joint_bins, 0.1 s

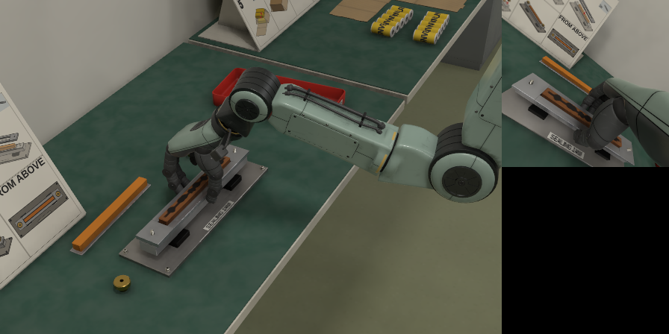R joints -29 10 98 -8 -72 13, 581 273 901, 0 0 -100, 96 29 0, 42, tips 20 25 149, 31 86 150, 8 86 150, -14 51 68. Torso joints 740. Camera -263 871 1737, 60 -52 -61, -68 -74 -4

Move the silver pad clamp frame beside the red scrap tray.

128 128 129 128 127 128 62 128 128 128 128 128 128 128 128 128 128 128 128 128
